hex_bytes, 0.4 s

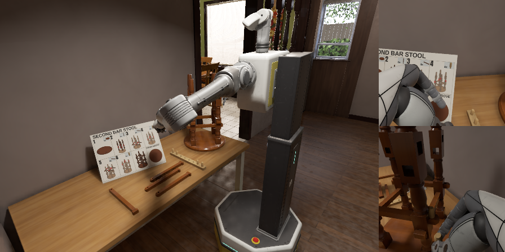R 247 547 1750, -1 81 -58, -100 0 1, 0, tips 17 39 134, 18 59 135, 7 49 68, -11 47 60. L -153 526 1189, 32 82 47, 83 0 -56, 13, tips 15 -30 134, 17 -72 135, 7 -47 80, -11 -43 71. Base. Camera 1411, -2 39 92, 100 4 0

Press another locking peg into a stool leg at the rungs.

7ABC4C7118427F67B2FFF8008008008008008008008008008008008008047FF801800800800DF0800800800800800800800800800800800800800800800
